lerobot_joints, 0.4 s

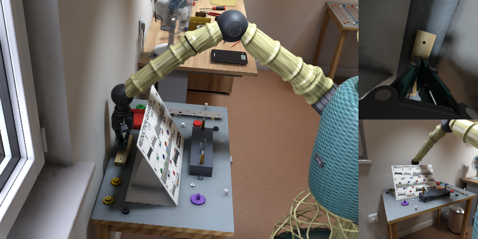R joints 128 10 0 78 -8 -51 -76, 887 -331 57, 0 0 -100, 96 -30 -1, 5. Torso joints 453. Camera 1021 1069 1123, -21 -81 -55, -98 21 7
{"j1.pos": 128.0, "j2.pos": 9.7, "j3.pos": 0.1, "j4.pos": 77.7, "j5.pos": -7.6, "j6.pos": -50.5, "j7.pos": -75.6, "grip.pos": 4, "t1.pos": 453.2}

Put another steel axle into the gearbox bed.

{"j1.pos": 131.6, "j2.pos": 9.5, "j3.pos": -0.2, "j4.pos": 77.3, "j5.pos": -7.3, "j6.pos": -54.4, "j7.pos": -75.7, "grip.pos": 0, "t1.pos": 453.8}
